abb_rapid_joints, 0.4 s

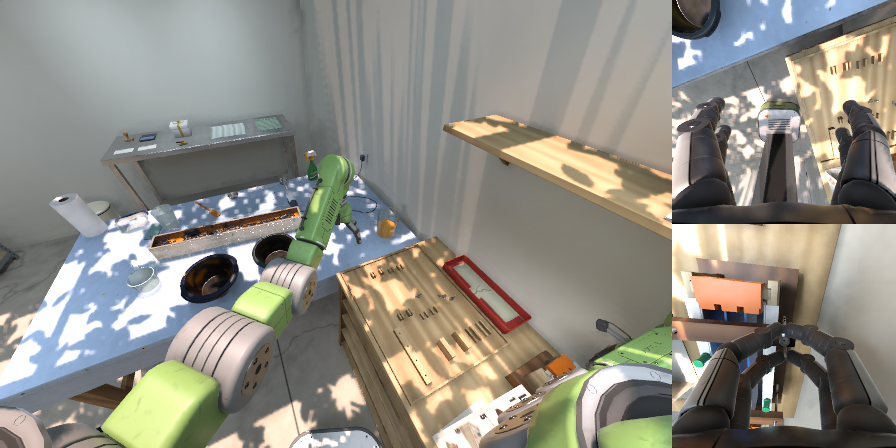R joints 73 36 10 60 130 134 120, 245 -724 149, 0 0 -100, 46 -89 0, 0, tips 19 -8 146, 18 8 144, -18 9 146, -18 -6 145. L joints -23 66 -12 63 111 159 -137, 635 -38 293, 0 0 -100, 0 -100 0, 126, tips 18 74 147, 18 -74 147, -18 -74 147, -18 74 147. Torso joints 843. Base. Camera 117 -9 845, 73 -4 -69, -6 -100 0
T_ROB_R: MoveAbsJ [72.8,36.3,10.0,59.6,130.1,134.3,119.9], vmax, fine, tool0;
T_ROB_R: g_MoveTo 0.0;
T_ROB_R: Set_thumb [18.9,-7.6,146.1];
T_ROB_R: Set_index [18.4,7.9,144.1];
T_ROB_R: Set_middle [-18.4,9.0,145.7];
T_ROB_R: Set_ring [-18.4,-6.4,144.8];
T_ROB_L: MoveAbsJ [-22.8,66.1,-12.1,62.7,110.6,158.7,-136.6], vmax, fine, tool0;
T_ROB_L: g_MoveTo 126.1;
T_ROB_L: Set_thumb [18.4,74.0,146.6];
T_ROB_L: Set_index [18.4,-74.1,146.5];
T_ROB_L: Set_middle [-18.4,-74.1,146.5];
T_ROB_L: Set_ring [-18.4,74.1,146.5];
Set_torso [843.2];
Set_base [0.0,0.0,0.0];

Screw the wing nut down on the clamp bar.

T_ROB_R: MoveAbsJ [72.9,36.9,8.7,60.4,130.0,134.7,134.0], vmax, fine, tool0;
T_ROB_R: Set_thumb [18.0,-5.5,145.3];
T_ROB_R: Set_index [18.4,9.3,144.6];
T_ROB_R: Set_middle [-18.4,7.2,145.9];
T_ROB_R: Set_ring [-18.4,-5.3,145.1];
T_ROB_L: MoveAbsJ [-22.9,66.0,-12.0,62.8,110.5,158.8,-136.6], vmax, fine, tool0;
Set_base [-0.1,0.0,0.0];
